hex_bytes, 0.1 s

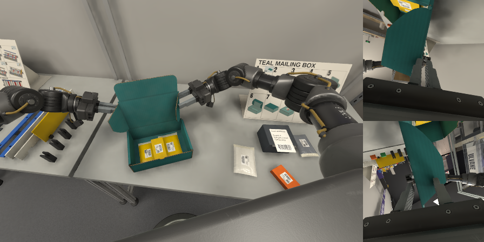R -11 450 451, -89 17 -42, 41 -9 -91, 42. L -258 450 409, 93 35 13, -17 9 98, 9. Head -14 52. Camera 651, 0 79 61, 100 0 0

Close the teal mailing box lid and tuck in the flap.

8007EF80D8537F5825FA38037FB7FE7FF7EE7F8E98800800
